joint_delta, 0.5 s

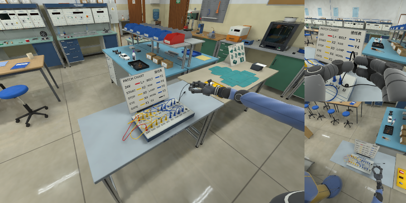R joints 36 73 -49 91 -6 25 159, 903 -514 229, 76 63 -16, 64 -77 2, 2, tips 0 -15 160, 15 7 160, -15 12 162. Torso joints 723. Base. Head -13 38. Camera 139 -29 751, 77 -17 -62, -22 -97 -1

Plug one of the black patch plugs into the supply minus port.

R409508470538607490477498t500514491i500491494m500486492
